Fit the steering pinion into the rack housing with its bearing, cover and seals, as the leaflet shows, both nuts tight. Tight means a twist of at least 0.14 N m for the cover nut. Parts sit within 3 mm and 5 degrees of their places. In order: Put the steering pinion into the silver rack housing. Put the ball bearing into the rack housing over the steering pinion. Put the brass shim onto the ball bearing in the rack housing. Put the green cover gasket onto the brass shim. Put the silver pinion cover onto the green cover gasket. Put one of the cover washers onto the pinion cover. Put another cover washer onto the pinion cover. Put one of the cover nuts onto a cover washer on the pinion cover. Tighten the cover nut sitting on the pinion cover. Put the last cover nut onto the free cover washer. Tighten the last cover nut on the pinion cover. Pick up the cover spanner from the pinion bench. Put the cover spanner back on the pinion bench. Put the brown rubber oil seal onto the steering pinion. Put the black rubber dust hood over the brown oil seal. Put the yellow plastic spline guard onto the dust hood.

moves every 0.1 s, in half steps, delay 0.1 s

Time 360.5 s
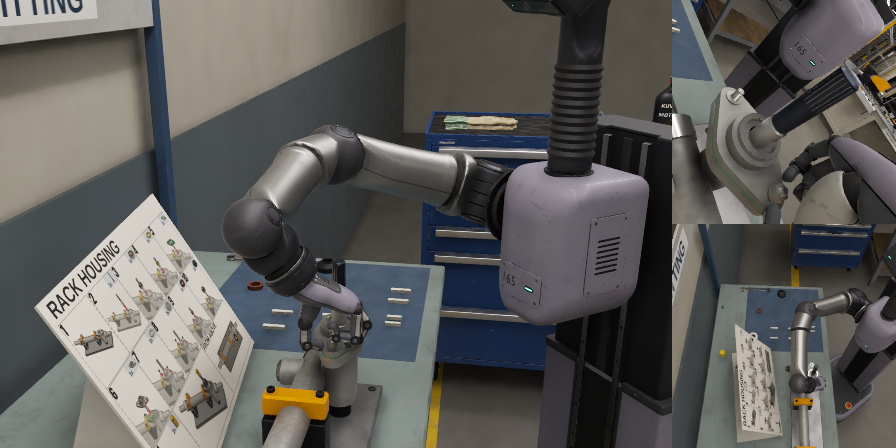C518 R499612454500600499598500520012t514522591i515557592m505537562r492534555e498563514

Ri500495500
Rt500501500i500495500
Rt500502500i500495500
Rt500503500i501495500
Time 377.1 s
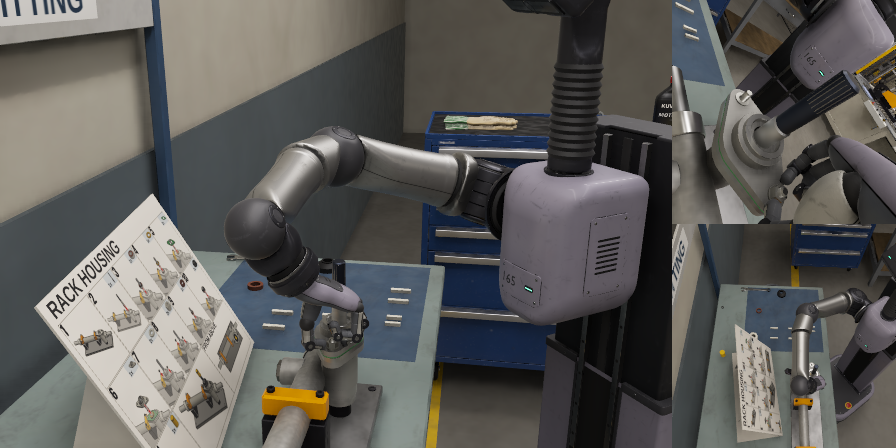C518 R498612454499600499595501530008t515524591i515554592m505536562r492534555e499563512

Rt500502500i501495500
Rt500503500i500495500
Rt500503500i500499500
Rt500501499
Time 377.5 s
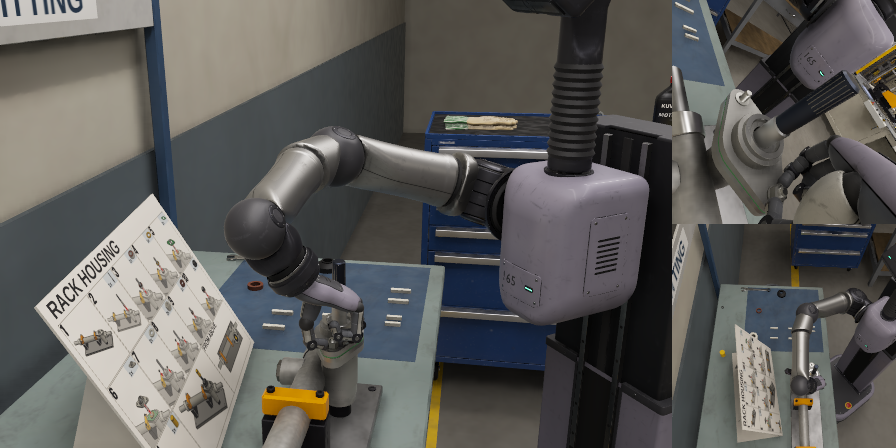C518 R499612454499600499595501530004t515526591i516549592m506536563r492534555e499563512

Rt500502498i500496498m500500499
Rt501504497i501493497m500500497r500500498
Rt501506497i502492496
R500502498500512500500m500500497r500500497e495508508
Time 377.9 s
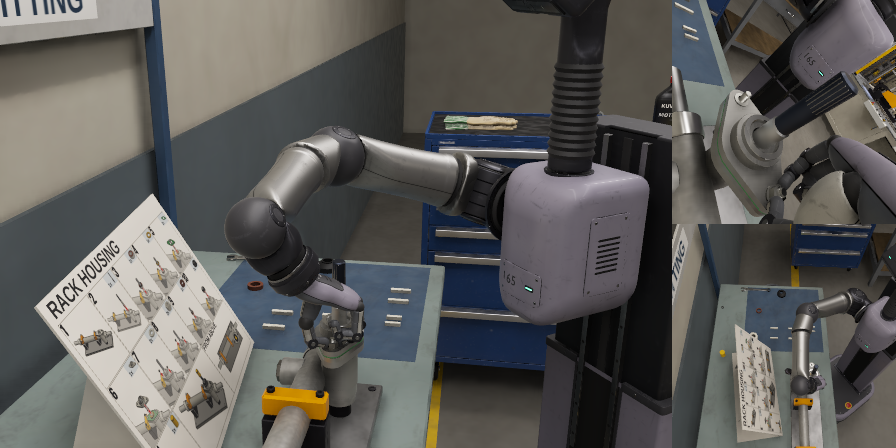C518 R499611454499600499595501530002t515527590i515548592m506537562r492534555e499563512

R498502498500534500500m500500497
R498502500500558500500t500506498r500500498
R500502500500574500500i500494497m500500497r500500498
R500502500500584500500r500500498
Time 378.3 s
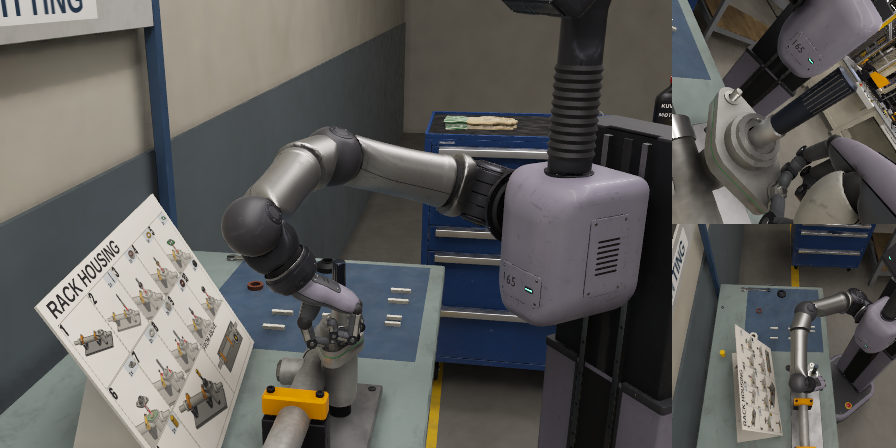C518 R499612454499600499599501512001t515528589i517546591m506537558r492534552e498563516

R500500500500590500500i500494498m500500497r500500498
R498498500498592498500t501505499r500501498
R498498500498590498500t501505498m500500498r500501498e501480576
R498500500498584500500m500501498r500501498
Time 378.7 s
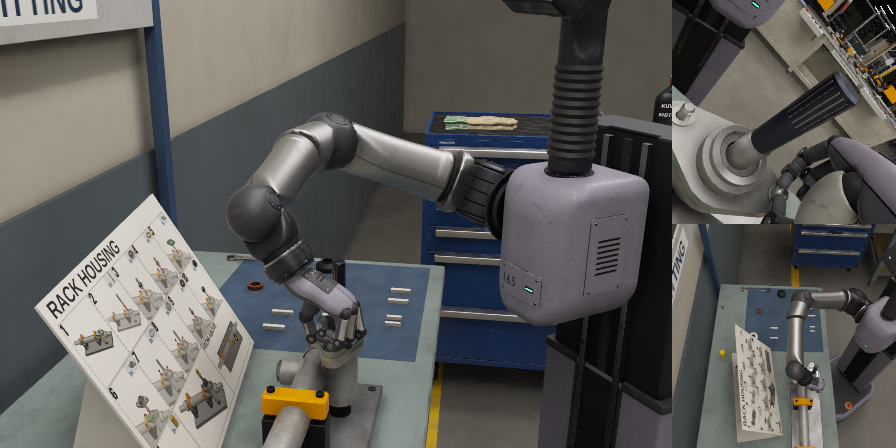C518 R499612453499600500591501459000t514529590i517545591m506537555r492534549e496560529

R498500500500576500500
R498500500500556500500r500501499
R498500500500532500500
Rt501502499i500497499
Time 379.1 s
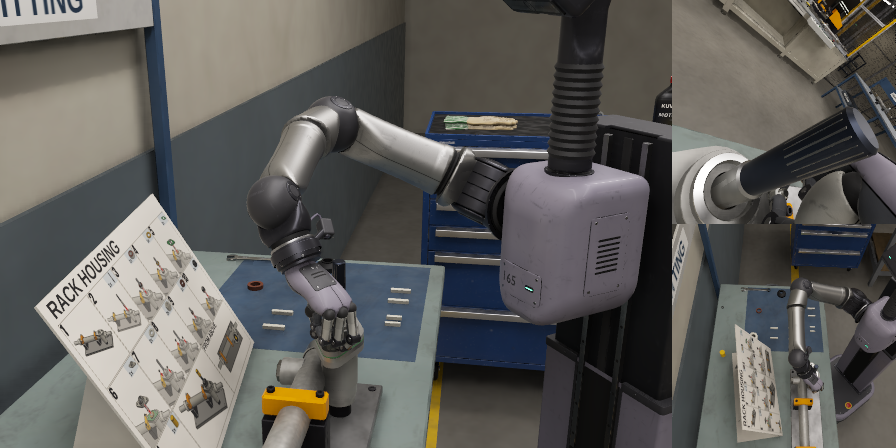C518 R499612453499600500563501422000t513529590i517545591m506538553r492535547e498555539

Rt500500499i500500501r500499500
Rt500498500i500502500
Rt500497500i500503500
R500500500t500496500i500505500
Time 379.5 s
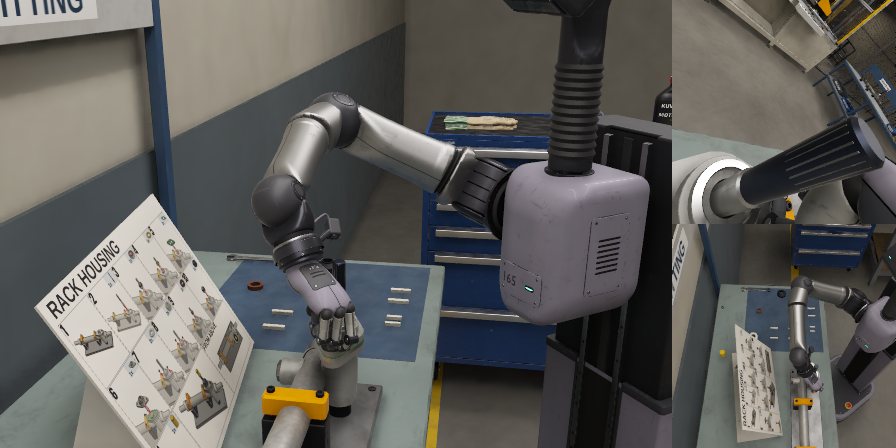C518 R499612453499600500558500419000t513528590i517545591m506538553r492535547e499554540

Rt500492501i499511500m500499502r500500502
Rt500490502i498514501m500499506r500499505
Rt501495501i498514501m500498506
Rt501499500i498507500m500500506r500499505
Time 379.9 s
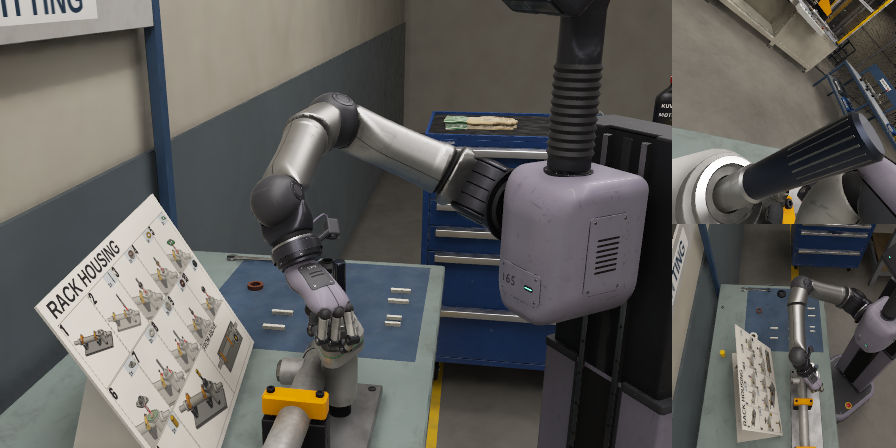C518 R498612453499600500558501419012t513521591i516555591m506537555r492534549e499554540

Ri499500500m500500504r500500504
R502500500500484500500i499497500
R504498498500456500500
R504500496500426500500m500500501
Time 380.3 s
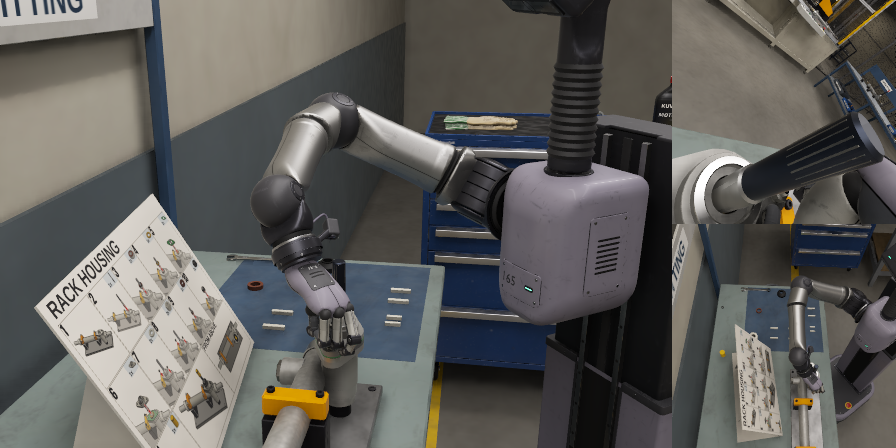C518 R498612453499600500561501420015t514520591i514560591m506536561r492534555e498555540

R504500496500404500500
R504500498500392500500
R504500498500388500500
R504498498500392500500
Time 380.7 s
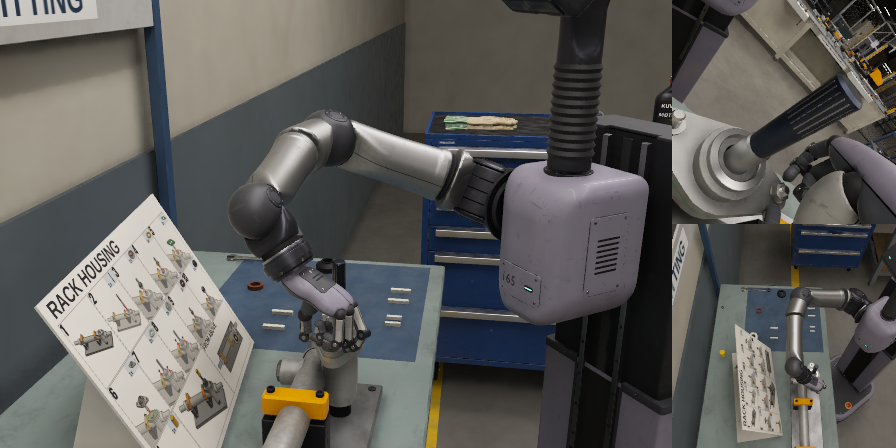C518 R498612453499600499593501463015t514520590i514559591m506536562r492534555e496560528

R504498498502402500500e513520419
R504496500502426500500
R504498500502460500500
hold
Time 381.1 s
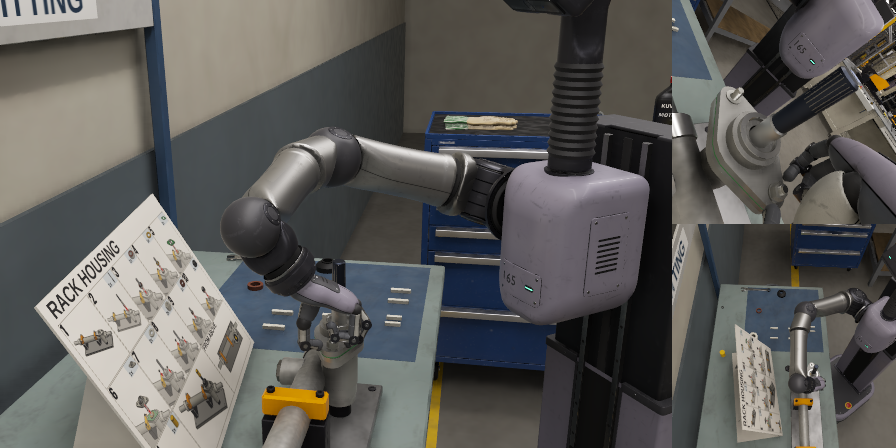C518 R498612454500600499597500524015t514520590i514559591m506536562r492534555e498564514

hold
hold
Rt500504500i500495500
hold
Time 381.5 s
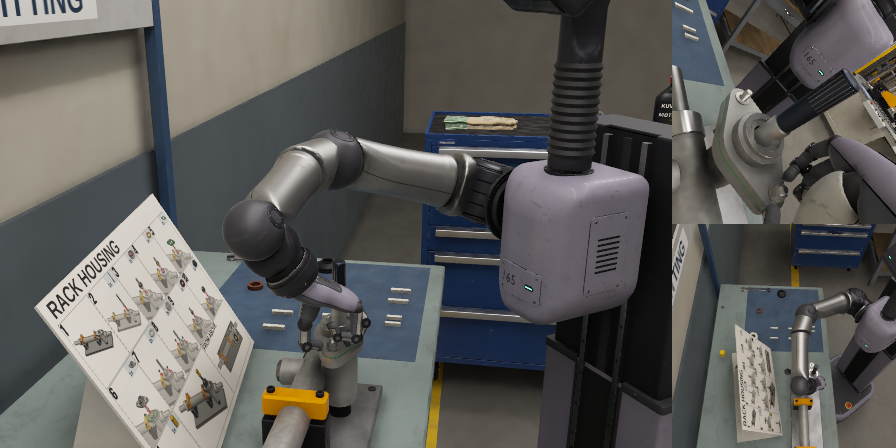C518 R498612454500600499596500530014t514520591i514559591m506536562r492534555e498564512

Ri500495500
Rt501502500i501495500
Rt500502500i500495500
Rt500502500i500495500
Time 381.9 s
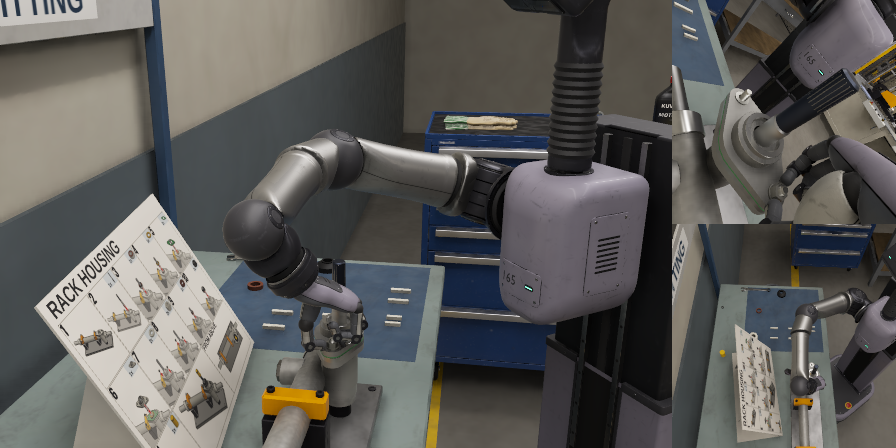C518 R498612454500600499596500530007t515524591i515552592m506536562r492534555e498564512

Rt500503500i501495500
Rt500503500i500501500
Rt500501500i500502500
R500500500t500501499i500496499
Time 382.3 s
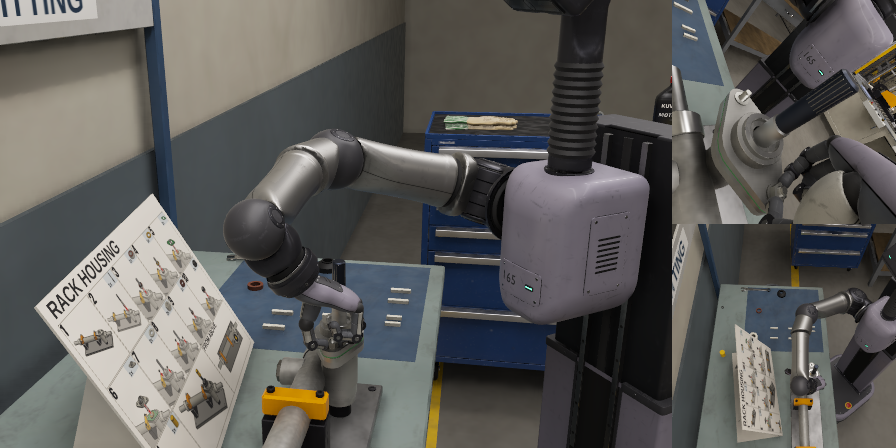C518 R498612454500600499596500529003t514527591i515550592m506536562r492534555e498564512

Rt500503498i501493498m500500498r500500498
Rt501505497i502491496m500500497
Rt501506497r500500497
Ri501493497m500500497
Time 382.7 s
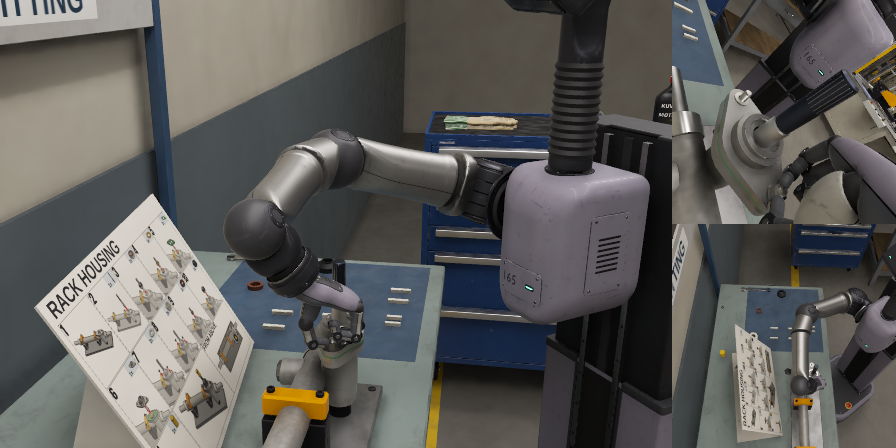C518 R498612454500600499596501529001t514528589i516546591m506537560r492534553e498564512

Rm500500497r500500498
Rr500500498
R502500498500512500500t501505499m500500497r500500498
R500500498500532500500r500500498
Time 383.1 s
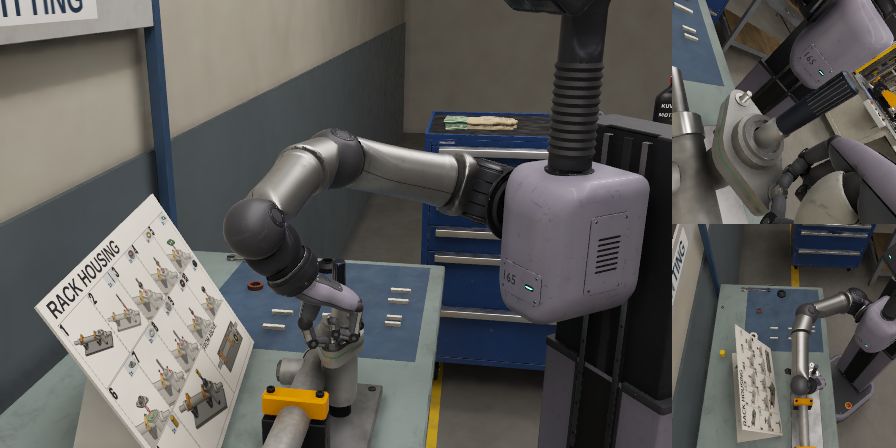C518 R498611454499600499596501529001t514528589i516546592m506537557r492534551e498564512

R500502498500556500500t501506499m500500497r500501498
R500502498500574500500r500501498
R500502498500584500500i501493496m500500498
R500502500498590500500m500501499r500501499
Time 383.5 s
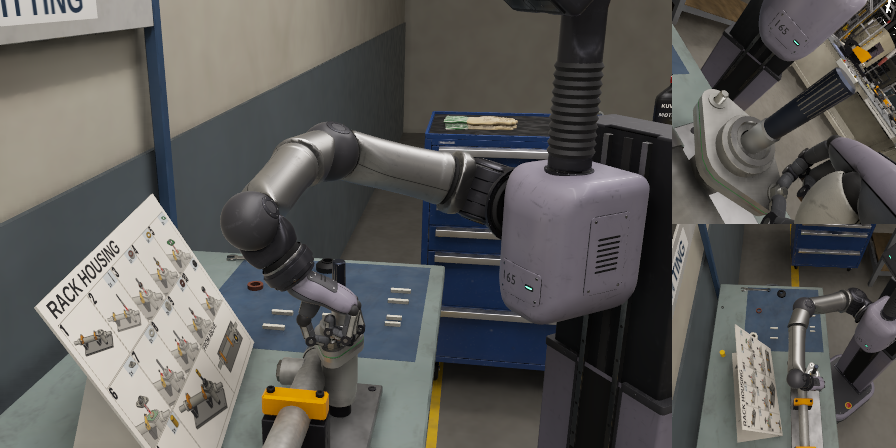C518 R499612454499600500600501494000t514529589i516546592m506537554r492535548e497562519

R498502500498592500500m500501499r500501499e497486580
R498500502498590498500
R498500502500584498500
R498498502500576500500t502505498
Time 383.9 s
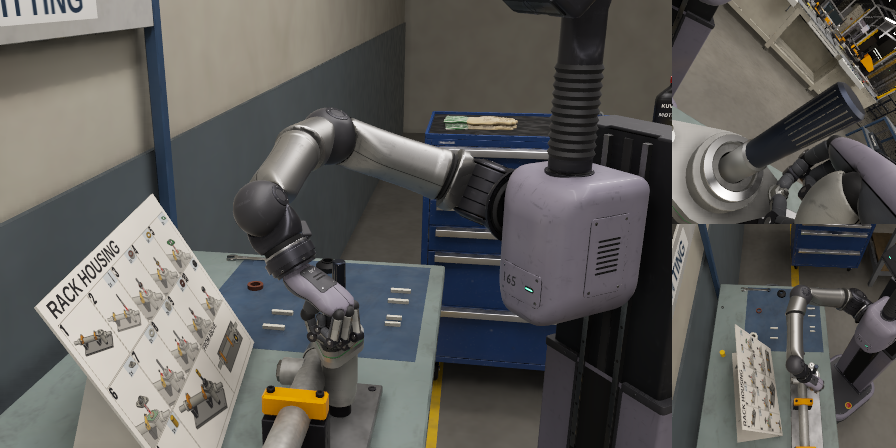C518 R499612453499600500581501441000t513530590i516545591m506538553r492536547e496559533

R498498502500556500500
R500498502498532500500
Rt501503499i501497499
Rt500499500i500501500
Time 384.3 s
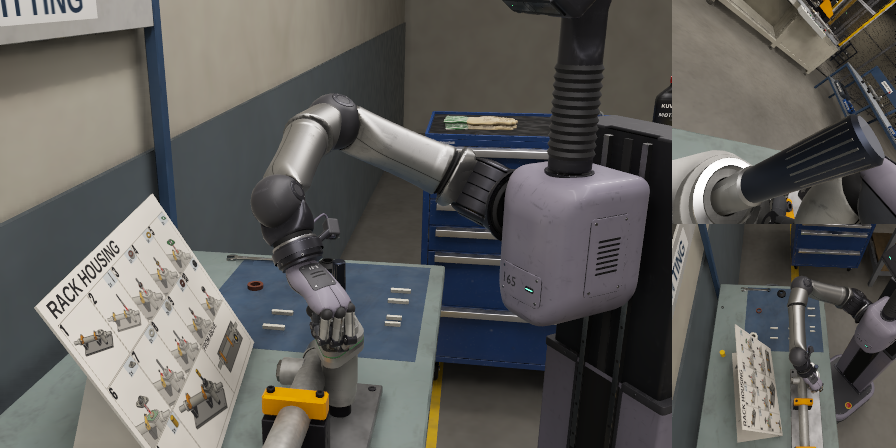C518 R499612453499600500559500419000t514530590i516545591m506538553r492536547e498555540

Rt500496500i499505500m500500501r500499501
Rt500494501i499507500
Rt499489501i498513500m500499504r500499503
Rt500488501i498513500m500499506r500499505
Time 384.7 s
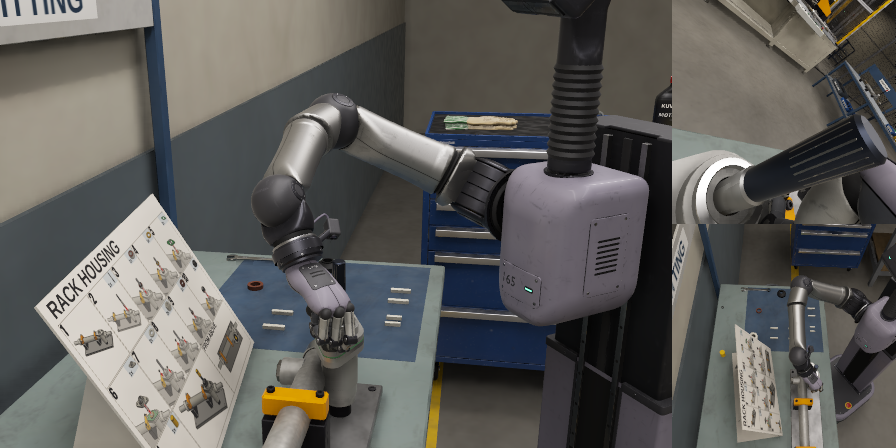C518 R498612453499600500558500419005t514526590i515550591m506538554r492535548e499555541

Rt500494500i499508500m499499506
Rt501500500i500502500m499500505r500499504
R502500498502484500500i500499501r500500503
R504498498502456500500
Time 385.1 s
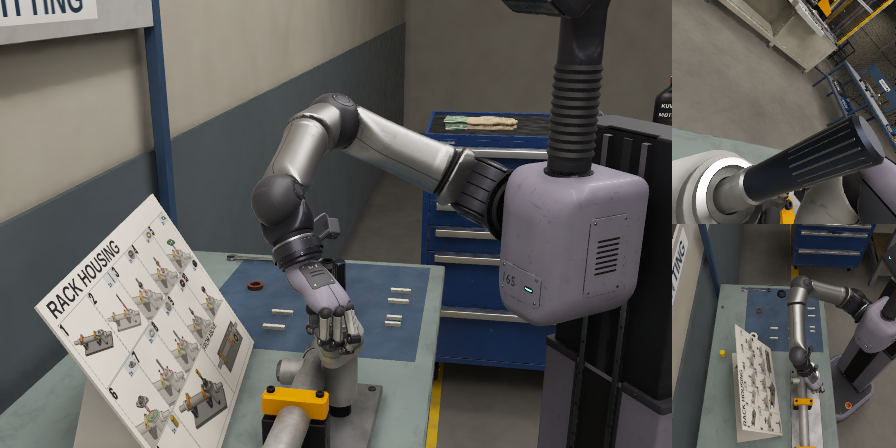C518 R498612453499600500559500419016t514519591i514560591m505536561r492534554e499555541

R504498496500426500500i500499500m500500501
R504500496500404500500r500500501
R504502496500392500500
R504500498500388500500
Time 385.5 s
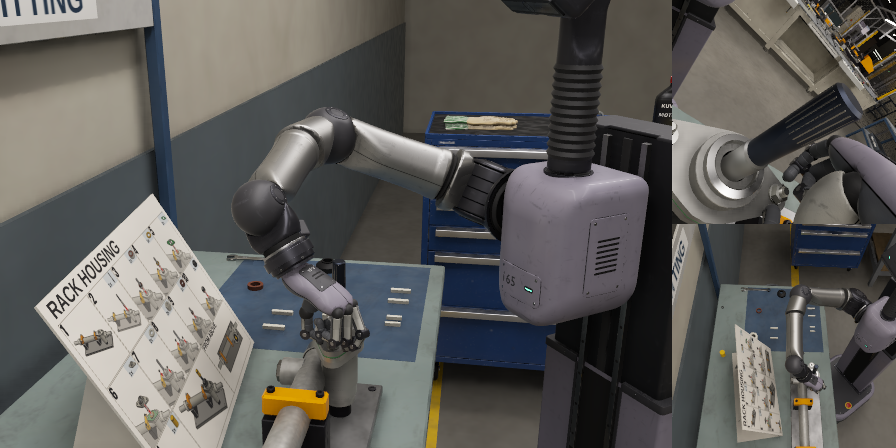C518 R499612454499600500589501455015t514520591i514559591m505536562r492534555e496559533

R506500499500392500500
R506500499500402500500
R504500498502426500500e512516439
R502500500502460500500
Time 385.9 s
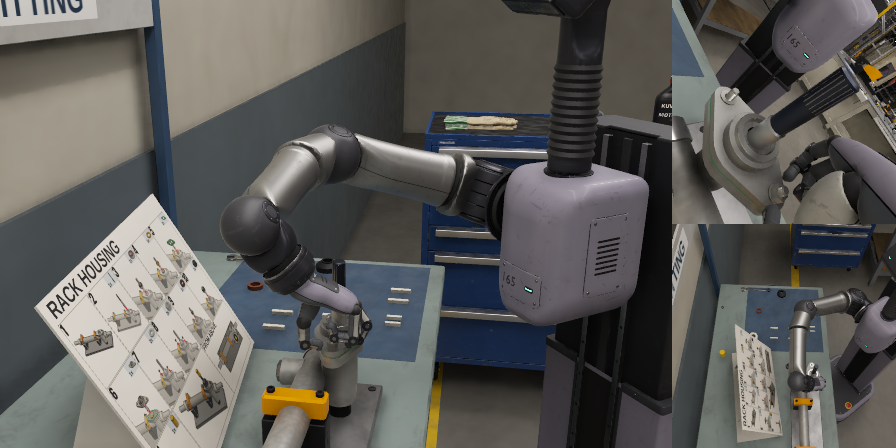C518 R499612454500600499598500519015t514520591i514559591m505537562r492534556e498563516

hold
R500500502
hold
hold
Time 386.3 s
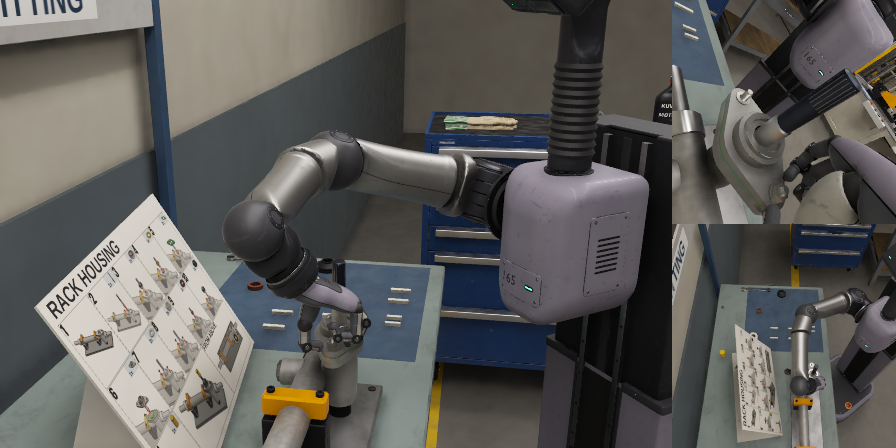C518 R498612454500600499596500530015t514520591i514559591m505537562r492534556e498564512

Rt500504500i500496500
hold
Rt500504500i500495501
Ri500495500
Rt501502500i501495500
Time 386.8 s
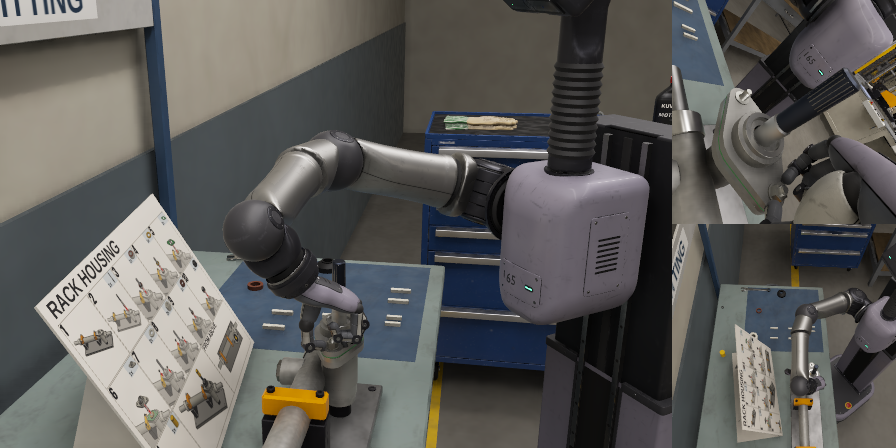C518 R498612454500600499596500529009t514524591i514555592m505536562r492534556e498564512

Ri501495500
Rt500502500i500495500
Rt500503500i500495500
Ri500495500
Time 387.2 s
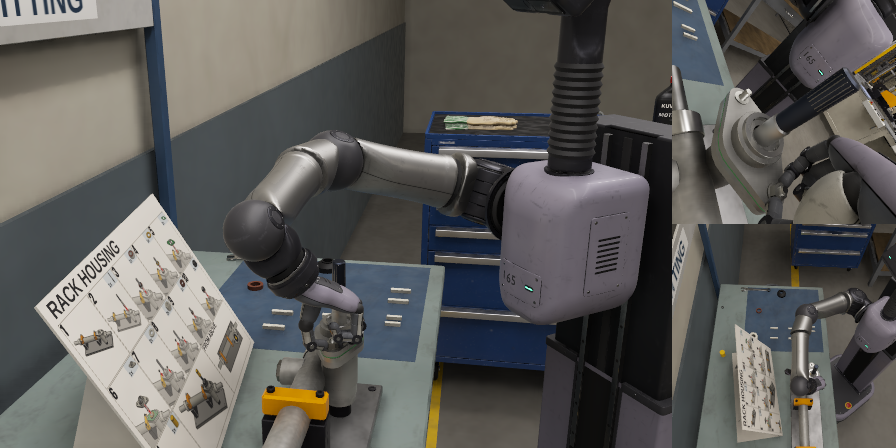C518 R499612454500600499596500529004t515526591i515549592m505536562r492534556e498564512

Rt500499499i500499499
Rt500503498i501496498m500500499r500500499
Rt500506497i501494496m500500497r500500497
Rt500508497i501492496
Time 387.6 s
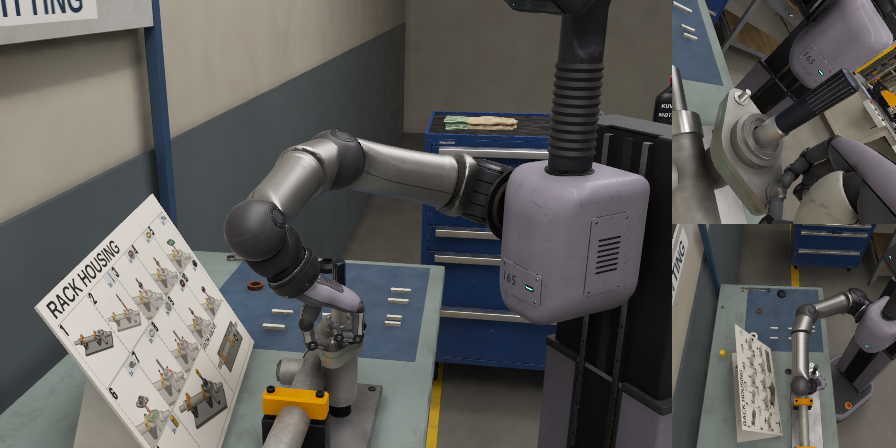C518 R499612454500600499596500529003t515526590i516548592m505537562r492534555e498564512

R500500500t501506498i501493497m500500497
Rm500500497r500500498
Rt501505499r500500498
R500498498500502500500t501505498i501495498m500500497r500500498
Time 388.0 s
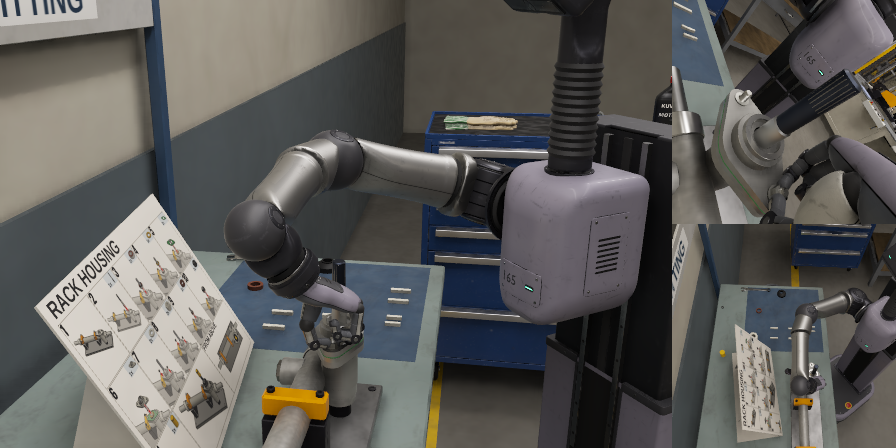C518 R499612454500600499596500529000t515529589i516545591m506537559r492534552e498564512

R500500498500522500500t501506498i501494498r500500498
R498500498500544502500m500500497r500500498
R498500498500566502500i501494497r500501498
R498500498500580500500m500500498r500501498
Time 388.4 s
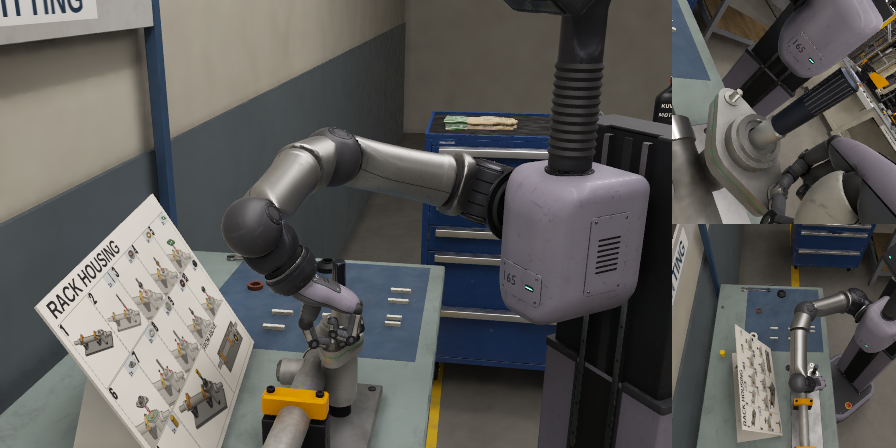C518 R499612454499600500599501513000t514530590i516545591m506538556r492534549e498564515

R496500500500588500500m500500498
R496498500500592500500m500500498r500501499
R498500500498592500500
R498500500498588500500r500501499e505480575
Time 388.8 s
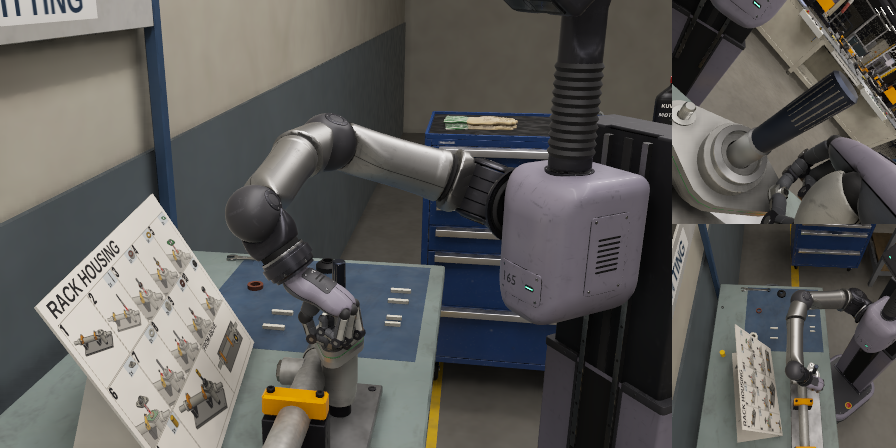C518 R499612453499600500592501460000t514530590i516545591m506538553r492535548e496561527

R498500502498580500500
R498500502500568498500i501493497
R500498502500546498500
Rt501504498i500496498m500500501r500500501
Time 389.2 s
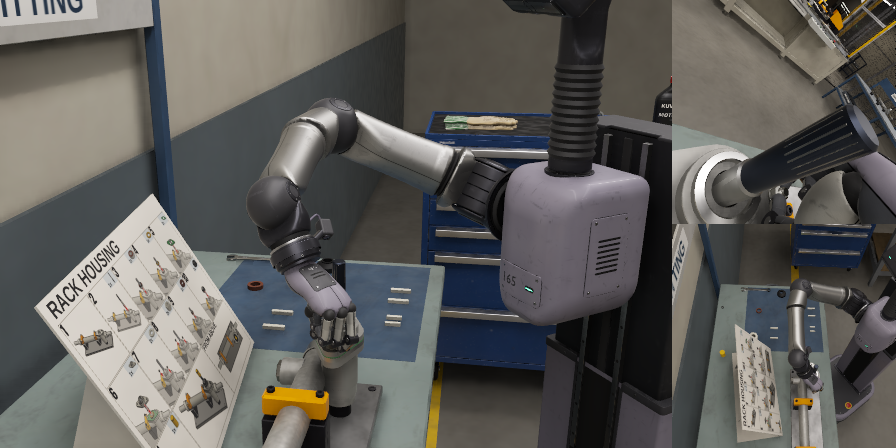C518 R499612453499600500563501422000t514530590i516545591m506538553r492536547e498556539

R500500502t500502499i500500499
Rt500499500i500503500r500499501
Rt500497500i500504500
Rt500495500i499505500
